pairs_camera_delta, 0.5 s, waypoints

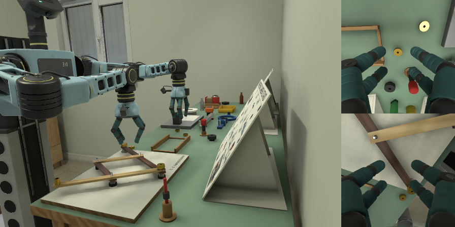R -146 89 872, 5 98 20, -100 5 -3, 38, tips 19 -27 131, 19 27 131, -19 27 131, -19 -27 131. L 43 5 1142, 5 98 20, 42 -20 89, 36, tips 19 26 131, 19 -26 131, -19 -26 131, -19 26 131. Base. Camera 326, -5 -98 -20

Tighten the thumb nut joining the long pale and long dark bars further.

R: position x=+17 y=+2 z=-24 rotation rx=-1.5 ry=-23.9 rz=-5.1 grip=+1 thumb thumb_x=+0 thumb_y=-1 thumb_z=+0 index index_x=+0 index_y=-1 index_z=+0 middle middle_x=+0 middle_y=+0 middle_z=+0 ring ring_x=+0 ring_y=+0 ring_z=+0 | L: position x=+0 y=+0 z=+0 thumb thumb_x=+0 thumb_y=+0 thumb_z=+0 index index_x=+0 index_y=+1 index_z=+0 middle middle_x=+0 middle_y=+0 middle_z=+0 ring ring_x=+0 ring_y=+1 ring_z=+1 | base forward=+0 left=+0 turn_left=+0.0
